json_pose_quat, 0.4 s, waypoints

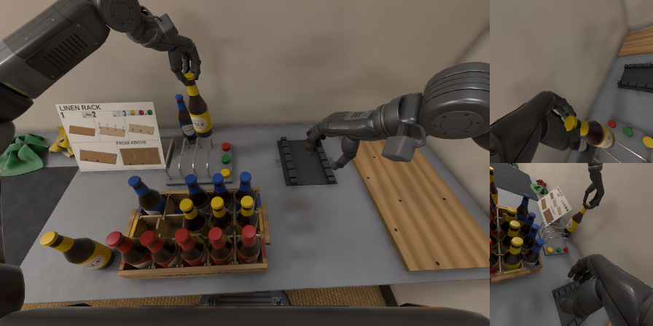R 349 -179 1101, 2 3 -100, 71 70 4, 43, tips 15 18 125, 21 76 125, 3 76 125, -13 76 121, -27 79 109. L 583 154 1160, 7 -3 -100, -85 51 -8, 19, tips 16 -32 124, 21 -66 125, 4 -66 125, -13 -61 122, -28 -63 109. Base. Head 0 52. Camera 73 0 1435, 61 0 -79, 0 -100 0
{"right": {"position": [0.349, -0.179, 1.101], "rotation": [0.006, 0.387, 0.922, 0.017], "gripper": 0.043, "thumb": [0.015, 0.018, 0.125], "index": [0.021, 0.076, 0.125], "middle": [0.003, 0.076, 0.125], "ring": [-0.013, 0.076, 0.121], "little": [-0.027, 0.079, 0.109]}, "left": {"position": [0.583, 0.154, 1.160], "rotation": [0.024, -0.492, 0.870, -0.032], "gripper": 0.019, "thumb": [0.016, -0.032, 0.124], "index": [0.021, -0.066, 0.125], "middle": [0.004, -0.066, 0.125], "ring": [-0.013, -0.061, 0.122], "little": [-0.028, -0.063, 0.109]}, "base": [0.000, 0.000, 0.000], "head": [0.001, 0.900]}

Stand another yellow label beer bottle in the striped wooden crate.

{"right": {"position": [0.349, -0.178, 1.101], "rotation": [0.007, 0.387, 0.922, 0.017], "thumb": [0.015, 0.018, 0.124], "index": [0.021, 0.075, 0.125], "middle": [0.004, 0.076, 0.125], "little": [-0.027, 0.078, 0.109]}, "left": {"position": [0.424, 0.212, 1.171], "rotation": [0.009, -0.281, 0.959, -0.033], "gripper": 0.004, "thumb": [0.017, -0.047, 0.119], "index": [0.021, -0.058, 0.123], "middle": [0.005, -0.061, 0.123]}, "head": [-0.002, 0.900]}
